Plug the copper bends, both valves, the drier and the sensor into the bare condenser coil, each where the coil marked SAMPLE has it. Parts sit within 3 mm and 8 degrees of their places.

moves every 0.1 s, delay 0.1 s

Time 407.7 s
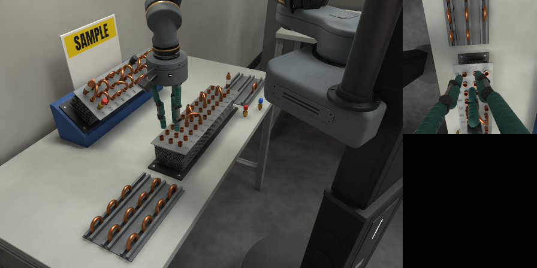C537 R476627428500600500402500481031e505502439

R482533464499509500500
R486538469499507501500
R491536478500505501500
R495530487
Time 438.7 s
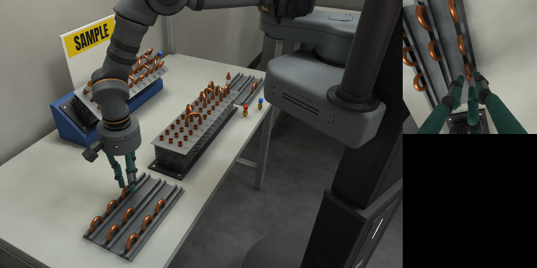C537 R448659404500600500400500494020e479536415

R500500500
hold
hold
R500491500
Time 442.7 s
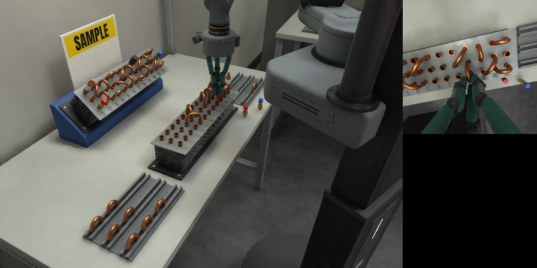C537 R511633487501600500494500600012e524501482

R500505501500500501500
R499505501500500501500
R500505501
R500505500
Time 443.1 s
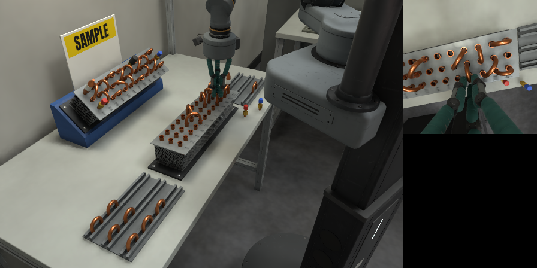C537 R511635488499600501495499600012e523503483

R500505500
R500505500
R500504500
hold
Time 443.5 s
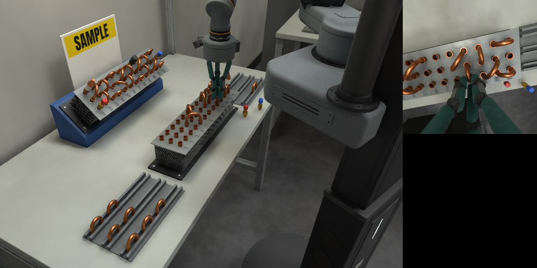C537 R511637488499600501494499600012e521505484

hold
R500500500500500500514
R500500500500500500507
hold
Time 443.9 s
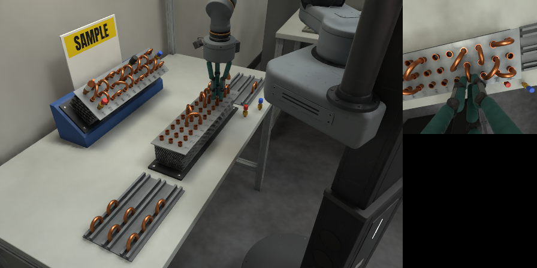C537 R511637488499600501495499600014e521505484

hold
R500499500
R500492500
R500483500e523489492
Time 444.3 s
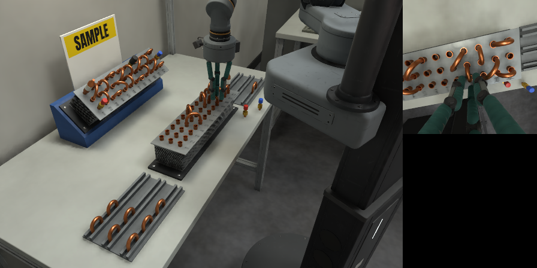C537 R511637488499600501495499600019e521505484

R498478495500496500500e525486487
R497478488500492500512
R490486477500487500500
R483495467500483499500
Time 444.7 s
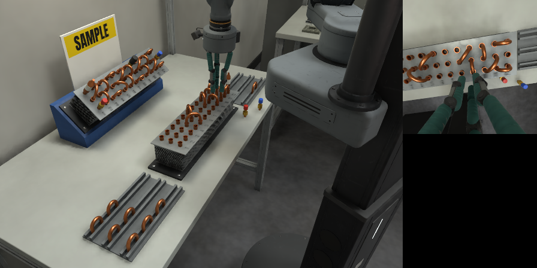C537 R511629486498600501489499599019e529499479

R482499460500481499500
R482500458500481500500
R482501457500481500500
R481502455500480500500
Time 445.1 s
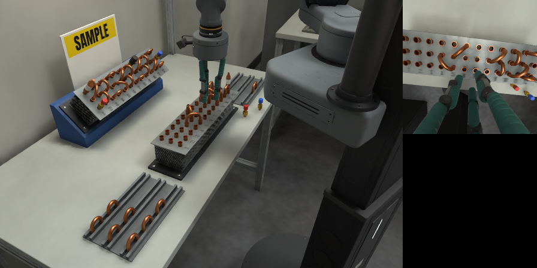C537 R504627469499600501462499593031e523497467

R480502454500481500500
R481501453499481499500
R482500456499481499500
R480500458499481500500
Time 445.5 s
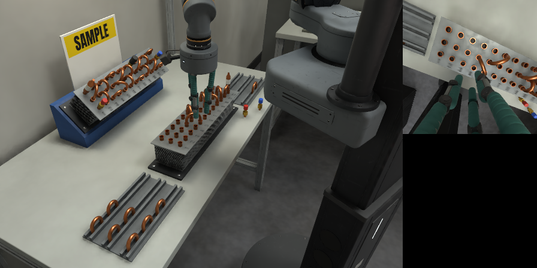C537 R495628446500600501434499575031e516498451

R480500459499481500500
R479499459500481500500
R479500457500481500500
R480501455499481500500
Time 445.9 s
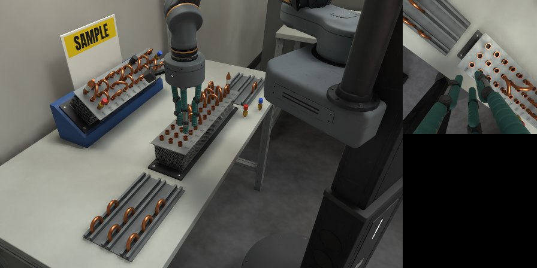C537 R488628430500600501417499556031e511500438

R481501454499481500500
R482501454499481500500
R482507457500481500500
R481515460500482501500
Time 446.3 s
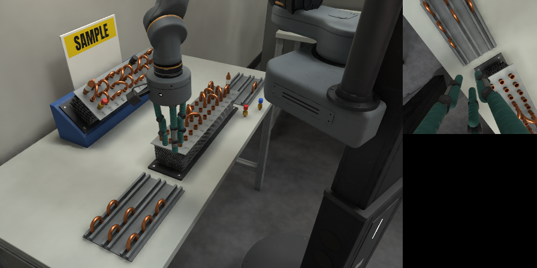C537 R479628408500600501403500526031e506503424

R484528465499482501500
R489538472499483500500
R493538481499488501500
R495531489499493501500
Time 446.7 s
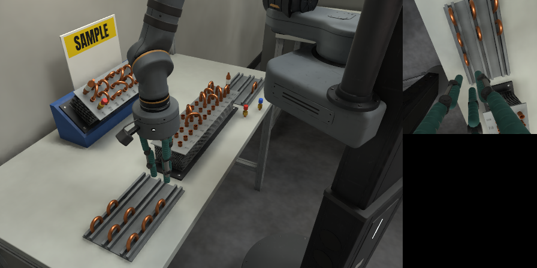C537 R474639394501600501400501502031e498515411

R498522496
R499513500
R500506501500500501500
hold
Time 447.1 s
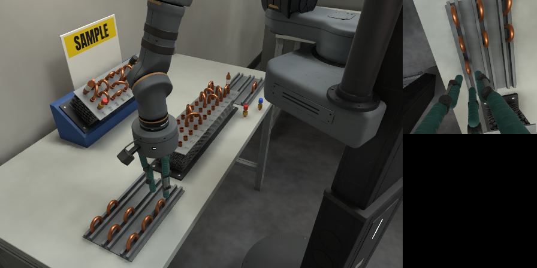C537 R473650391500600500400501496031e495523407

hold
hold
R500506500
R500512500
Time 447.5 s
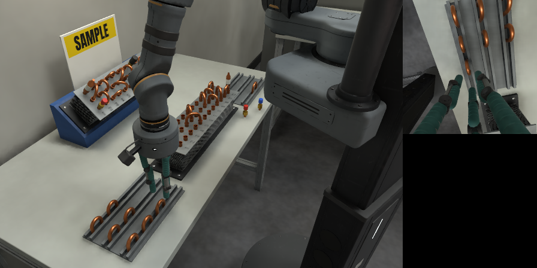C537 R473650392500600500400500496031e495524407

R500515500
R500516500
R500513500
R501509500499500500469
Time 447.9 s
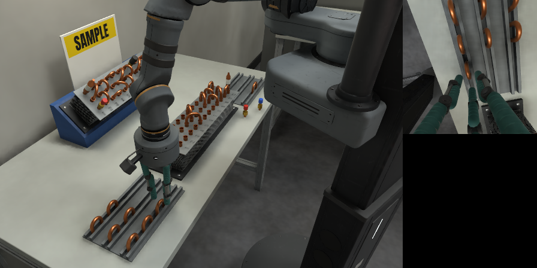C537 R473656391500600501400500496031e493529406

R500504499
R500502500
hold
hold
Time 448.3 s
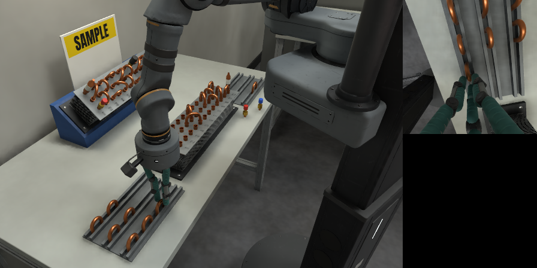C537 R473659391500600500400500496013e493531406

hold
R500491500
R500480501500499500500
R501466501500496500500
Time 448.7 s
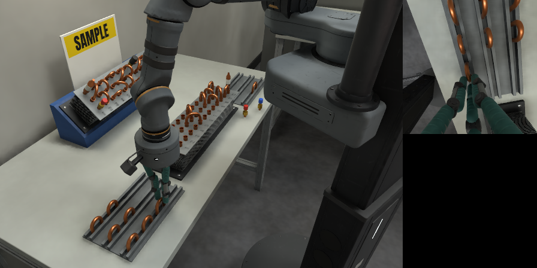C537 R473656391500600500400500496012e493530406

R502454502500491500500
R503448503501486500500
R504448505501483499500
R505457509501482499500
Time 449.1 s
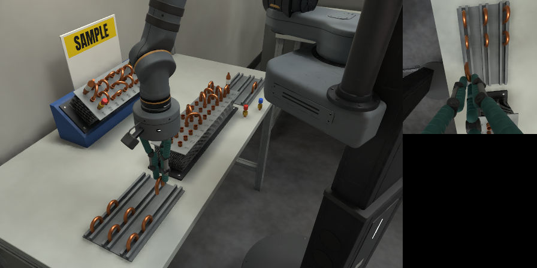C537 R474639392499600499401499483012e499514410

R506469513501481499500
R507483516500481499500
R508495519500481499500
R508500521500481499500
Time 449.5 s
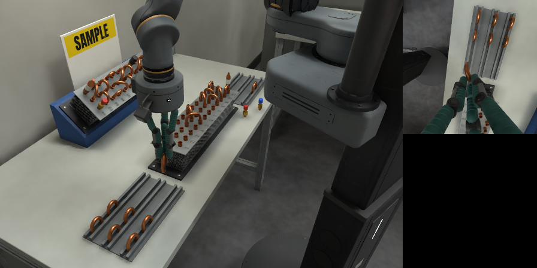C537 R476625398499600500410499456012e505503417

R508501521501481500500
R508501520501482500500
R508500520500481499500
R507499520500481499500
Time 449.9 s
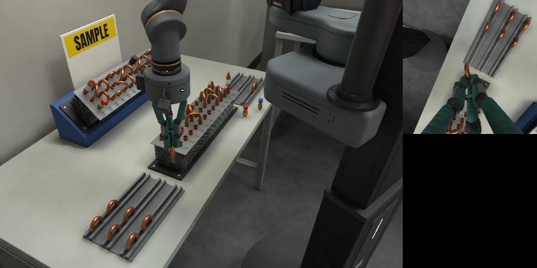C537 R480625408500600500429500430012e506501423

R507499520500482500500
R508500519500481500500
R508501519500481500500
R508500520500481500500
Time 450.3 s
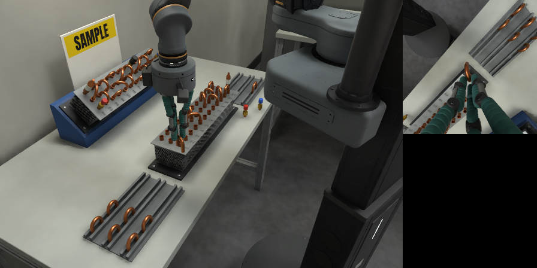C537 R483625416500600500452500412012e508499429

R509499520501481500500
R509500519501481500500
R509501519500482499500
R508500519500482499500
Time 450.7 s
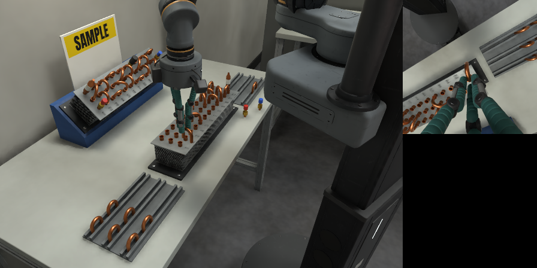C537 R486625425500600500479500402012e510498434

R508500520500481500500
R508500521500481500500
R508500520500482500500
R508500520500481500500
